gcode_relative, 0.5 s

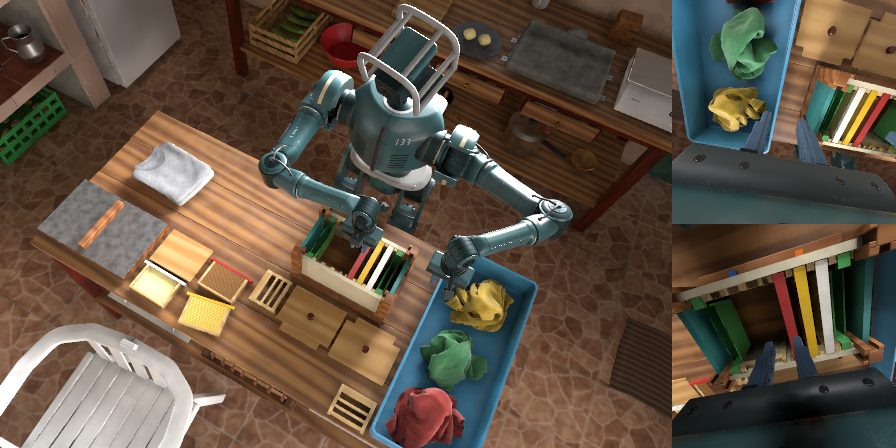R 379 75 232, 1 1 -100, 4 100 1, 26. L 402 335 303, 0 0 -100, -1 -100 0, 36. Base. Camera 1020 252 1548, -45 -18 -88, -47 88 6

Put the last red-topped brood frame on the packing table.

T1 G91 G1 X-2.8 Y10.6 Z-43.1 A-0.6 B0.6 C0.8 S28.9
